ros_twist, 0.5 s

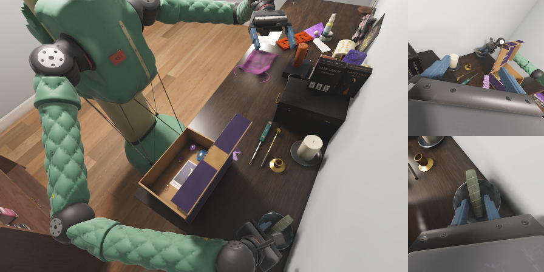R 970 -298 41, 30 65 -70, 92 -40 3, 36. L 738 164 321, 61 -74 -28, -74 -66 14, 110. Camera 895 -447 723, -36 42 -83, 84 53 -10

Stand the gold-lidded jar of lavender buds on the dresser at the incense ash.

right_twist: {linear: {x: -0.006, y: -0.011, z: 0.040}, angular: {x: 0.00, y: 0.00, z: 0.00}}
right_gripper: {position: 0.036}
left_twist: {linear: {x: 0.000, y: 0.000, z: 0.000}, angular: {x: 0.00, y: 0.00, z: 0.00}}
left_gripper: {position: 0.110}
